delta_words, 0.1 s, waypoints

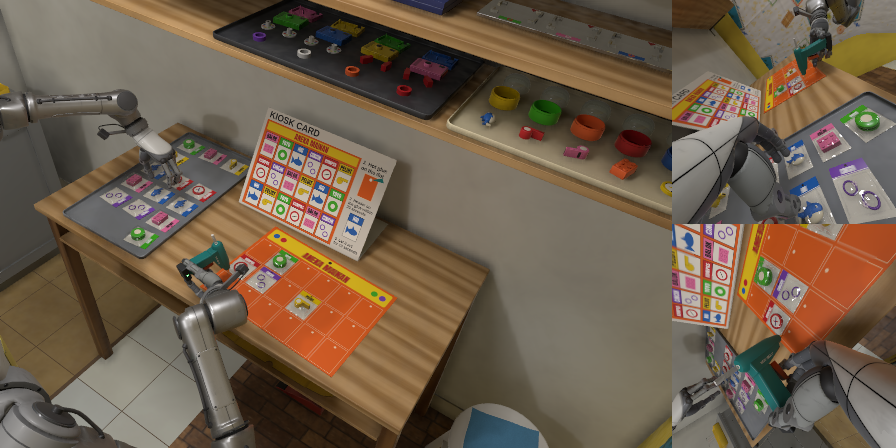R -255 961 857, -74 -4 67, 27 90 35, 45, tips 14 25 137, 33 107 136, 9 64 129, -15 64 127. L -421 980 1209, 1 100 1, -93 1 37, 54, tips 13 -16 134, 26 -86 136, 7 -86 135, -11 -44 71. Base. Camera 1063, 6 68 74, 100 -9 0

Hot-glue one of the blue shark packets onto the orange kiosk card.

R up 2 tipaway 0 close 16t508543486i501504498m497485492r503485493 L left 18 down 9 away 15 cw 3 tipleft 1 close 1t500500500i500499500m500500500r500500500 B499500500
